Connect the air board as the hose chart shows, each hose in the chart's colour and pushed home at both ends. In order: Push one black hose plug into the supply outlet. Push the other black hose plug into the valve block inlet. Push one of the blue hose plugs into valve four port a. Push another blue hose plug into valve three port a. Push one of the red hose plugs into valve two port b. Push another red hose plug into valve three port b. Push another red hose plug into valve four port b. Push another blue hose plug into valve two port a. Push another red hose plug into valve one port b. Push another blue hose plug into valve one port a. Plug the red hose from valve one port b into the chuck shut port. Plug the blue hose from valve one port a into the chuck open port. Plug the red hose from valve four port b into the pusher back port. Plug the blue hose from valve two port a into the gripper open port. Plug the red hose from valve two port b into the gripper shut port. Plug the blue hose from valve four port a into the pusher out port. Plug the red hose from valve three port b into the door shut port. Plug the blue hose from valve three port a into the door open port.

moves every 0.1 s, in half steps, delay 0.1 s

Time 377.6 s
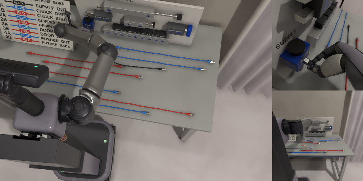C572 R429847449497584554596517480001t517530604i514549605m506538553r491536546e465788388

Rt502530484
hold
hold
R498498487
hold
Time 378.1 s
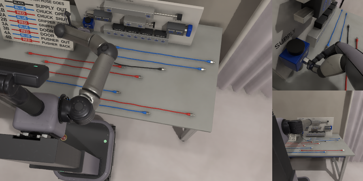C572 R429847449497584554596517480001t517530604i514548605m506538553r491536546e465788388

R498498485
hold
Rt500531484i507469480
hold
hold
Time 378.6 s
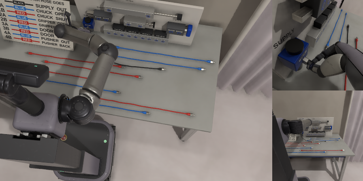C572 R429847448497584554596517480001t518529604i514548605m506538553r491536546e466788388

R499498495
R500498500
R501498505
R501498510
R502500513t500531484
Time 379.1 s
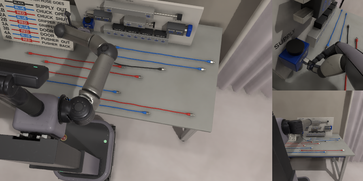C572 R429846449497584554596517480001t516529604i513548605m506538553r491536546e465788388

R501500514
R502500515
hold
R501502514
R499504513
